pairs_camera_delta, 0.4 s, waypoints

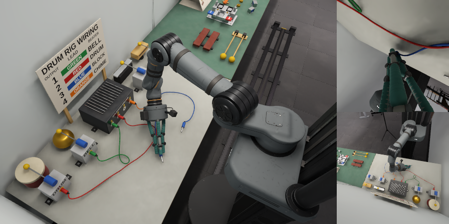R -36 168 1035, 11 99 6, -17 -4 98, 17. Base. Camera 980, 7 -57 -82

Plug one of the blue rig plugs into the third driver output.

position x=-1 y=-18 z=-11 rotation rx=-0.7 ry=+3.5 rz=+4.7 grip=-17 | base forward=+0 left=+0 turn_left=+0.0
